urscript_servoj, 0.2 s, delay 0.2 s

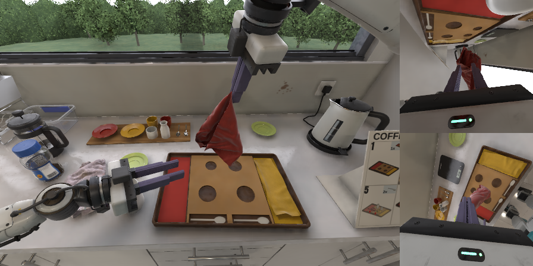R joints 108 28 -74 90 89 -103 142, 525 -115 350, 34 5 -94, -93 -16 -34, 2. L joints 40 64 -66 123 -47 9 -73, 440 46 171, 41 -89 -18, 91 42 0, 32. Torso joints 402. Base. Head -3 39. Camera 156 -5 532, 78 -4 -63, -5 -100 0
servoj([1.8770, 0.4943, -1.2845, 1.5740, 1.5596, -1.7964, 2.4870]) # right
rq_move(252) # right
servoj([0.7059, 1.1221, -1.1595, 2.1455, -0.8164, 0.1629, -1.2810]) # left
rq_move(192) # left
set_torso([0.402])
set_base([0.000, 0.000, 0.0000])
set_head([-0.0531, 0.6802])

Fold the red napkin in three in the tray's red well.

servoj([1.8769, 0.4945, -1.2843, 1.5741, 1.5597, -1.7964, 2.4882]) # right
rq_move(255) # right
set_base([0.000, 0.000, -0.0002])
